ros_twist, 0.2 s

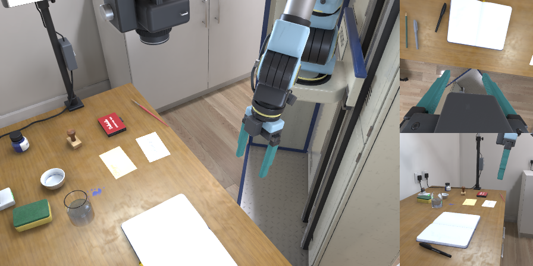R 533 -252 255, 13 -11 -98, -67 -74 -1, 70. Camera 1125 -247 896, -71 -15 -69, -21 98 -1

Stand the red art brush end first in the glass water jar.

twist: {linear: {x: -0.157, y: -0.179, z: -0.042}, angular: {x: -0.12, y: -0.13, z: -0.61}}
gripper: {position: 0.065}
